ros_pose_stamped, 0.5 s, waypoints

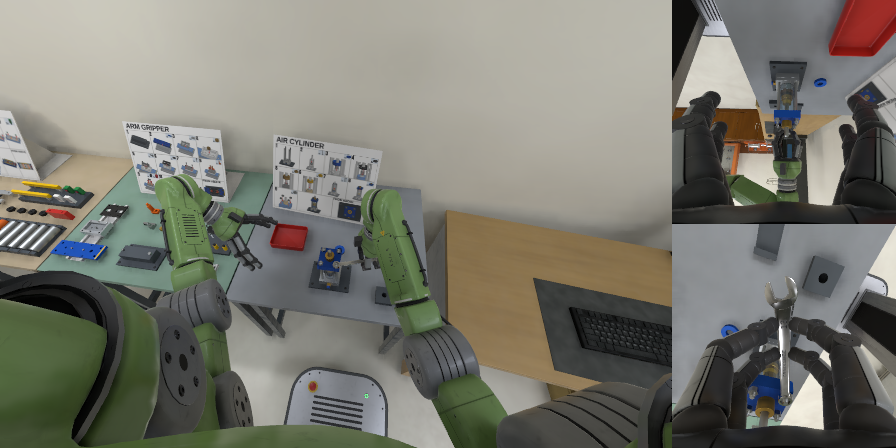R 466 -37 153, 0 1 -100, -95 -32 0, 8, tips 19 -12 146, 18 12 146, -18 11 145, -18 -11 145. L 449 281 202, 0 -64 -76, 100 0 0, 126, tips 18 74 147, 18 -74 147, -18 -74 147, -18 74 147. Base. Camera 105 12 824, 58 8 -81, 14 -99 0
right_pose: {position: {x: 0.4657, y: -0.0367, z: 0.1527}, orientation: {x: -0.812, y: 0.584, z: 0.003, w: 0.003}}
right_gripper: {position: 0.0078}
right_thumb: {thumb_x: 0.0188, thumb_y: -0.0115, thumb_z: 0.1456}
right_index: {index_x: 0.0184, index_y: 0.0123, index_z: 0.1456}
right_middle: {middle_x: -0.0184, middle_y: 0.0112, middle_z: 0.1453}
right_ring: {ring_x: -0.0184, ring_y: -0.0111, ring_z: 0.1454}
left_pose: {position: {x: 0.4490, y: 0.2806, z: 0.2016}, orientation: {x: 0.665, y: 0.663, z: -0.244, w: 0.242}}
left_gripper: {position: 0.1261}
left_thumb: {thumb_x: 0.0184, thumb_y: 0.0740, thumb_z: 0.1466}
left_index: {index_x: 0.0184, index_y: -0.0741, index_z: 0.1465}
left_middle: {middle_x: -0.0184, middle_y: -0.0741, middle_z: 0.1465}
left_ring: {ring_x: -0.0184, ring_y: 0.0741, ring_z: 0.1465}
base: {forward: 0.0000, left: 0.0000, turn_left: 0.000}

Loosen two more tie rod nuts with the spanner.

right_pose: {position: {x: 0.4807, y: -0.0309, z: 0.1530}, orientation: {x: -0.855, y: 0.518, z: 0.002, w: 0.002}}
right_gripper: {position: 0.0000}
right_thumb: {thumb_x: 0.0189, thumb_y: 0.0204, thumb_z: 0.1257}
right_index: {index_x: 0.0184, index_y: -0.0338, index_z: 0.1096}
right_middle: {middle_x: -0.0184, middle_y: -0.0337, middle_z: 0.1086}
right_ring: {ring_x: -0.0184, ring_y: 0.0342, ring_z: 0.1090}
left_pose: {position: {x: 0.4492, y: 0.2809, z: 0.2014}, orientation: {x: 0.665, y: 0.663, z: -0.244, w: 0.242}}
base: {forward: 0.0000, left: -0.0002, turn_left: 0.000}
